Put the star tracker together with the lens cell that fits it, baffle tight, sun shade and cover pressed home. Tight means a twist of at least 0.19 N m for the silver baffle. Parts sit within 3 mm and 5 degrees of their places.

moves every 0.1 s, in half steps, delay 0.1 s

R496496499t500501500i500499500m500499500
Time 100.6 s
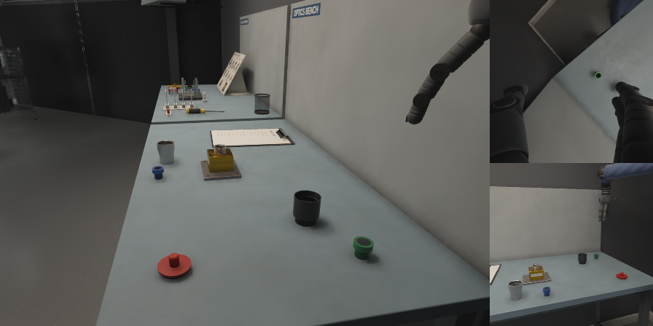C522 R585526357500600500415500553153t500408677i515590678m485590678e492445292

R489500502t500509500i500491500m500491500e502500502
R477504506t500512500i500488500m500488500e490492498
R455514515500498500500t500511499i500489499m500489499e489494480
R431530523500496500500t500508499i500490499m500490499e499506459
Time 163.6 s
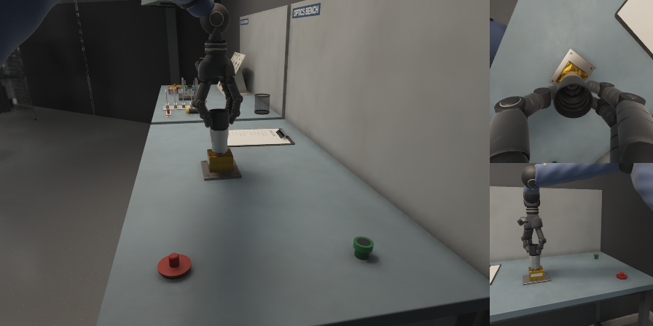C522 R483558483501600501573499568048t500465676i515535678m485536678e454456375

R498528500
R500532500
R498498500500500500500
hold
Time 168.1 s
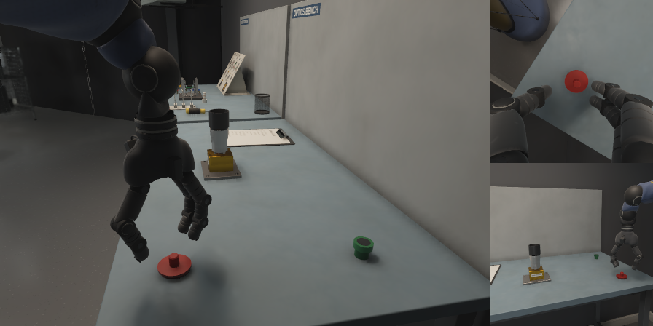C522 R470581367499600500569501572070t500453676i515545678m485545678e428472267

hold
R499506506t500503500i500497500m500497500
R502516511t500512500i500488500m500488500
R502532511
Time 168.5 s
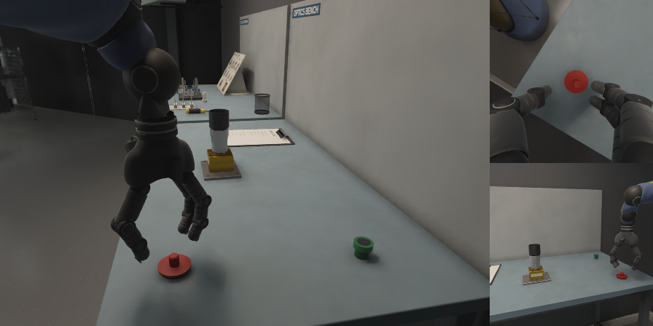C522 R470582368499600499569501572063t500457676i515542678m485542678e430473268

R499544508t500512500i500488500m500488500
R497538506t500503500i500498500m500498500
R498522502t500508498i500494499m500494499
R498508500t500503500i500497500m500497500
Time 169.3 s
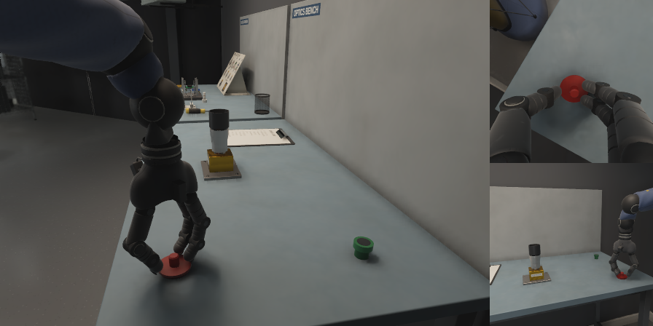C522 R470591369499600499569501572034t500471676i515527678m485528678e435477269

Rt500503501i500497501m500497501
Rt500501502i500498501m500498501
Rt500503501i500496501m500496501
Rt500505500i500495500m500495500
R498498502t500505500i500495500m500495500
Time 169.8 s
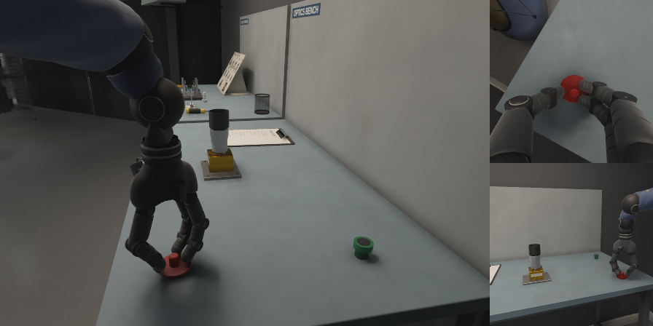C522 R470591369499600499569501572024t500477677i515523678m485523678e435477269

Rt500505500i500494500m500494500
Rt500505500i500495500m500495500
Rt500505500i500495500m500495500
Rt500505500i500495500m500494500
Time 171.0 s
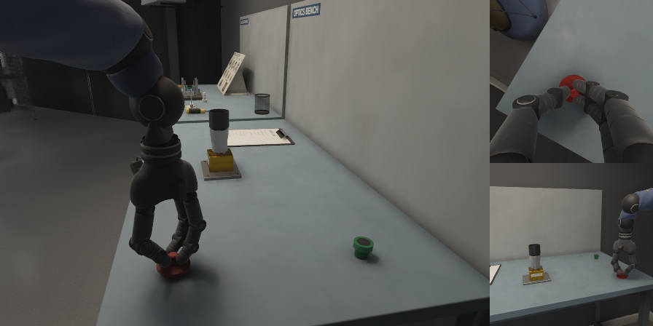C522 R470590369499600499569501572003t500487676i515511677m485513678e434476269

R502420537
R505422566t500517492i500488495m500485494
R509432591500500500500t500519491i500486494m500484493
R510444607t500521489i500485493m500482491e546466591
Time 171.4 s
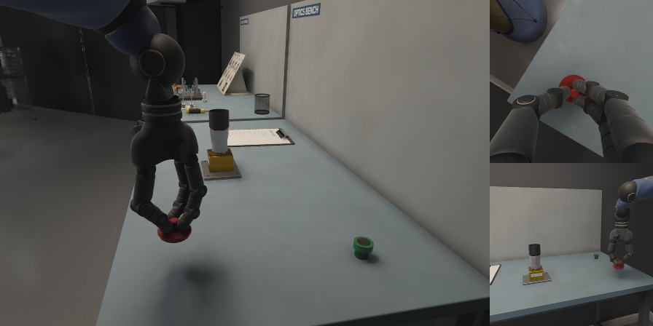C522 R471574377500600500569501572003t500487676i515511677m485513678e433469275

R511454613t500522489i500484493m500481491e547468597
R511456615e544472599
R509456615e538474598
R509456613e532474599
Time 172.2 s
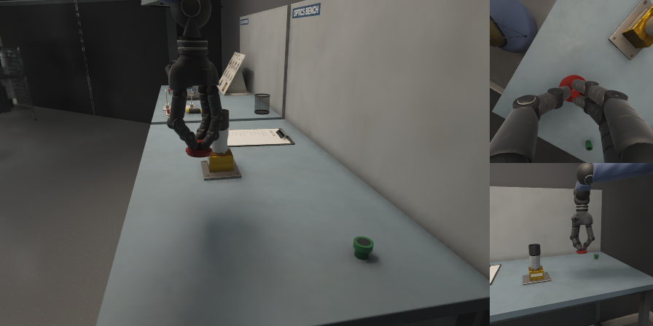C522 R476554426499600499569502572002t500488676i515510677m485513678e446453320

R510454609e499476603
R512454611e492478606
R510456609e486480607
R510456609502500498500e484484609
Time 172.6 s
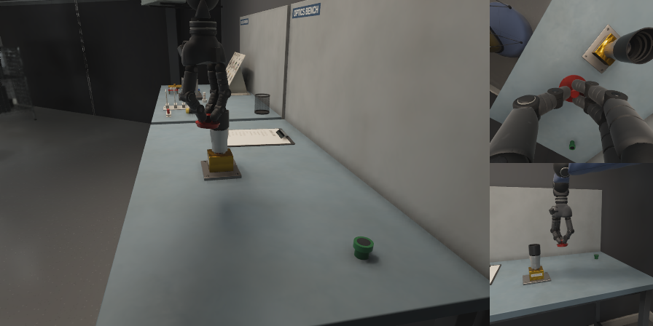C522 R479544453499600499569502572002t500488676i515510677m485513678e442444351

R512458609e481488612
R511474605e490502608
R507492592e515526590
R507510558e530534554
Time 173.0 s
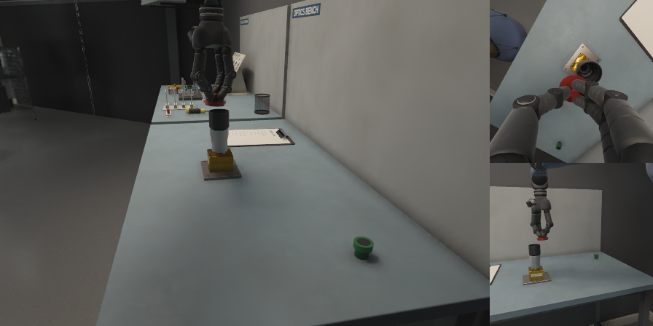C522 R481538475500600499569501572001t500488676i515510677m485513678e438442370

R504520523
R500512502
R496500497502500498500t500516492i500490496m500484493
Rt500514494i500492497m500485494
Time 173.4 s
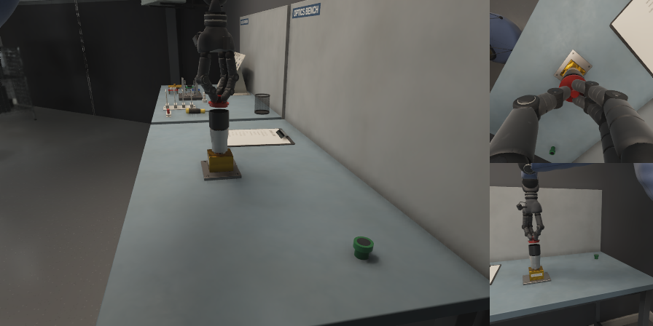C522 R483541483500600499569501572001t500488676i515510677m485513678e442447377

hold
R498498500t500515493i500491496
hold
hold
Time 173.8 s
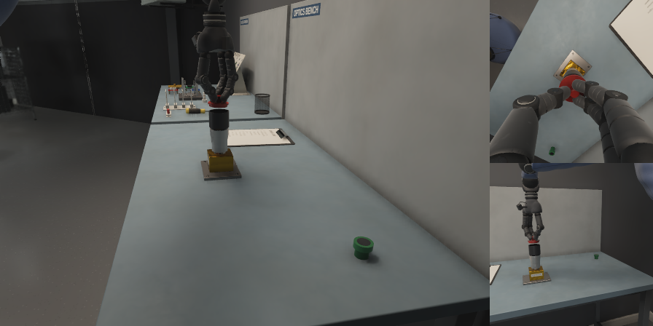C522 R483541483500600500569500572002t500488676i515510677m485513678e442447377

R499496496
hold
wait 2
R496498499
R496502497
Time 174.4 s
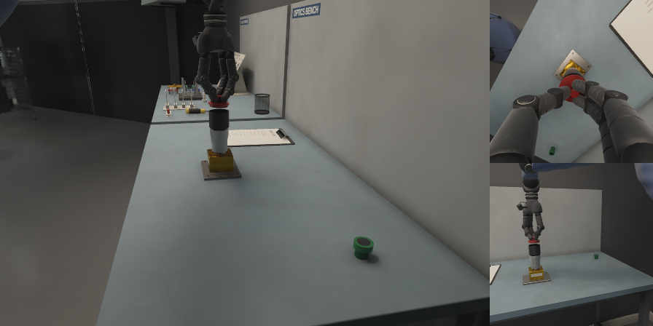C522 R483541483500600500569500572002t500488676i515510677m485513678e443447376

R496504497
R496504497
R496504499
R496506499
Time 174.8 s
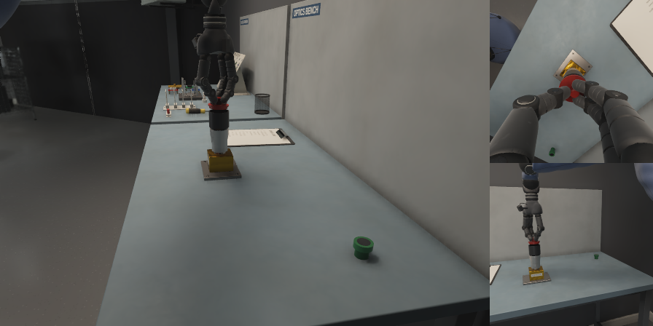C522 R483542483500600500569500572002t500488676i515510677m485513678e443447376

R498508498
R498508498
R496508497
R496508497
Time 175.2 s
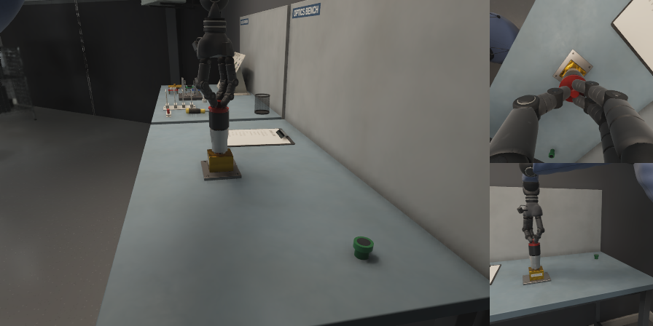C522 R483545483500600500569500572002t500488676i515510677m485513678e445448376

R496510499t500517492i500490496m500483492
R496514499t500518491i500488495m500480491
R496520499t500520490i500486494m500478490
R496524499t500521490i500484493m500481492
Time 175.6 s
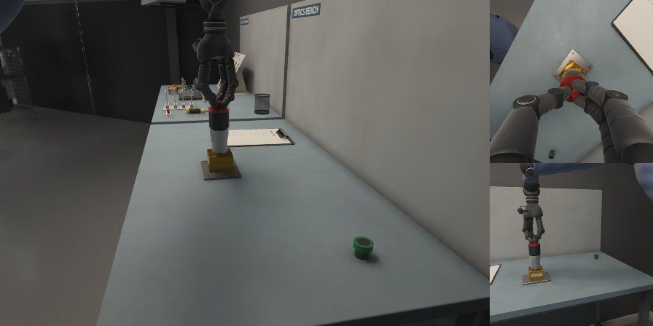C522 R483545483500600500569500572001t500489675i515510677m485514678e445449376

R496528499t500520490
R498532500
R498536500
R498532500
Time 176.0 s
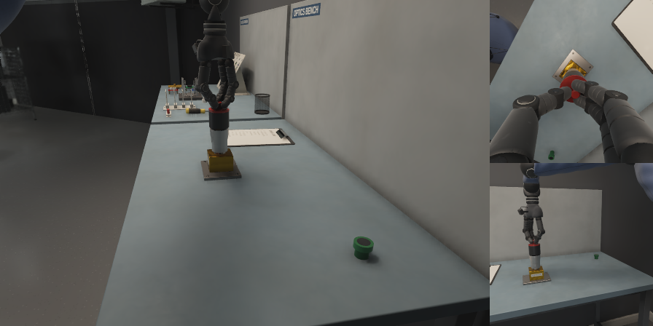C522 R483547483500600500569500572000t500489674i515508676m485514677e446450376

R498534500
R498498500
R500498500500500502500
hold
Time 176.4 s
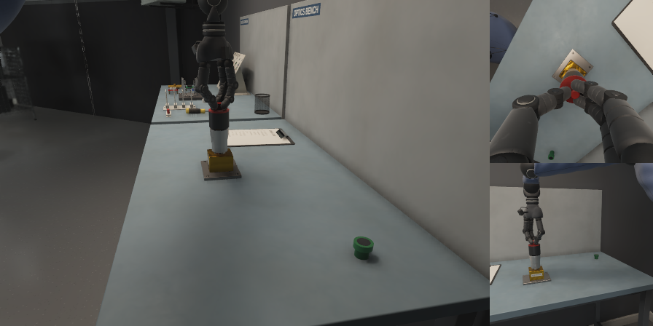C522 R483547483501600500570500572000t500488675i515507676m485513677e446450376

hold
hold
hold
R496496499
R496494499
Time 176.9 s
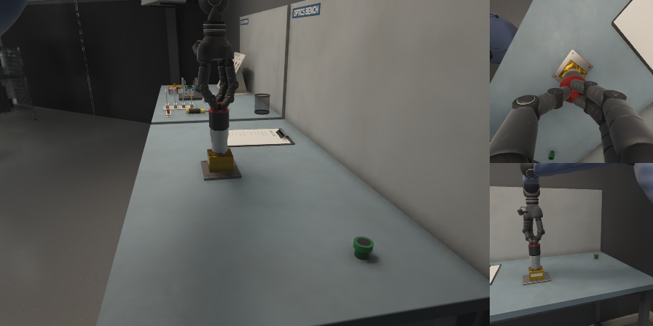C522 R483547483501600500570499572000t500488675i515508676m485513677e446450375

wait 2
Rt500511496i500493497m500490497
Rt500499500i500499500m500499500
Rt500498500i500501500m500501500
R498494500t500497500i500503500m500503500
Rt500497499i500504499m500504499
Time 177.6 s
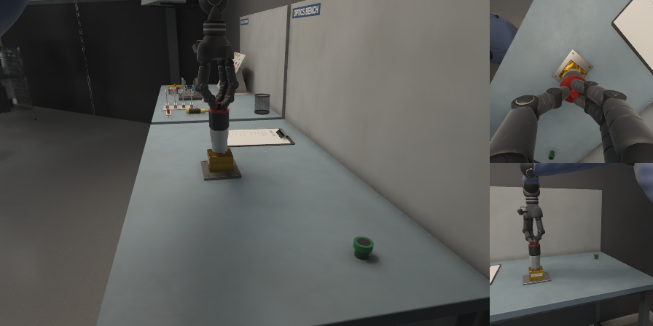C522 R483546483500600500570500572004t500485676i515509677m485515678e446449375

R496490497t500492500i500513500m500509500
R496482497t500483501i500523501m500518500
R498474498t500478501i500529500m500525499
R498460498i500520501m500516500
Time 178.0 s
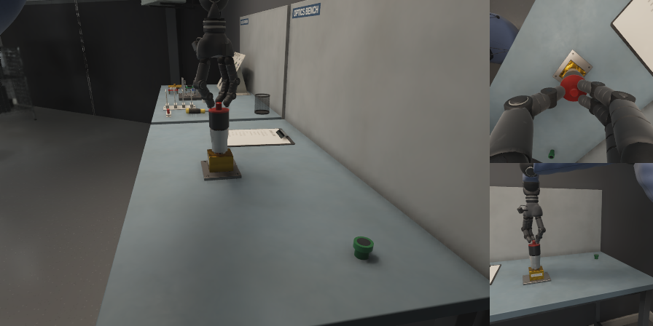C522 R483543483500600500569500572039t500469676i515529678m485532678e445448375

R496444497t500491500i500509500m500506500
R496438497
R496440499e476486524
R498454500e490496523
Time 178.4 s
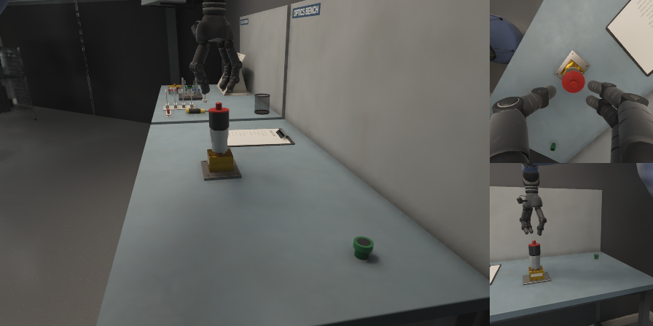C522 R483533483500600501570499572056t500461676i515538678m485538678e440445376

R498472500e499502518
R498486498e502504514
Re502504512
hold
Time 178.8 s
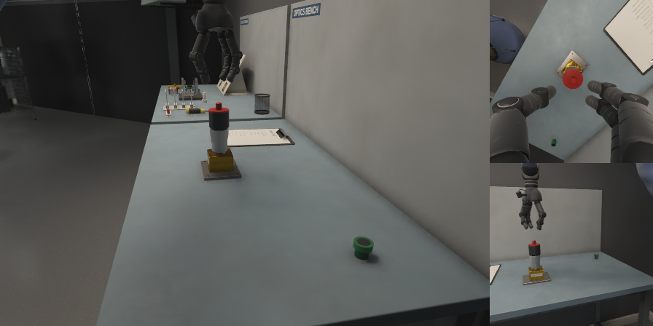C522 R483528483500600500570500572055t500461676i515538678m485538678e438444378

hold
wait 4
R496498497500500500500
hold
hold
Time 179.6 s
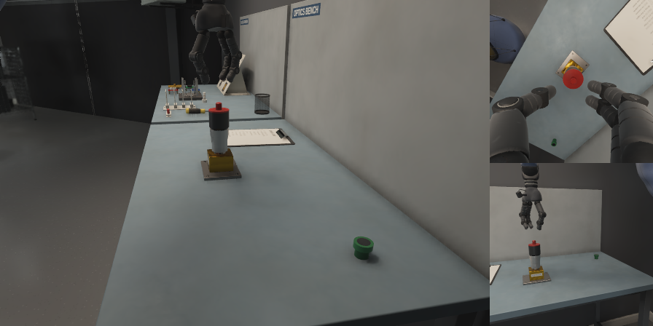C522 R483528483500600500570500572055t500461676i515538678m485538678e438444378

hold
hold
hold
hold
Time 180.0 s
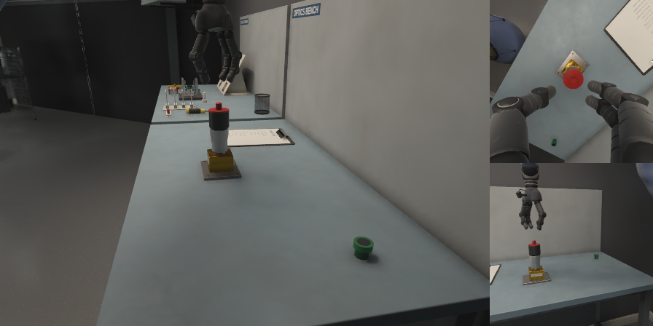C522 R483528483500600500570500572055t500461676i515538678m485538678e438444378

hold
hold
hold
hold
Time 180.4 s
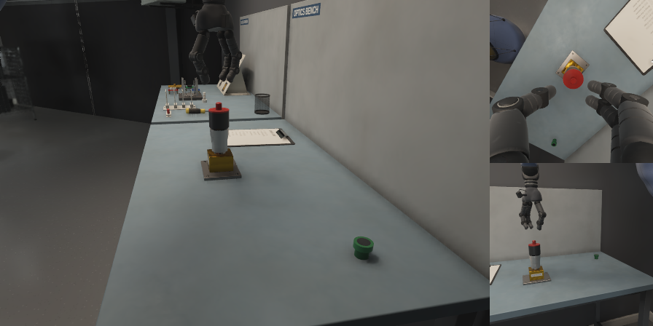C522 R483528483500600500570500572055t500461676i515538678m485538678e438444378

done
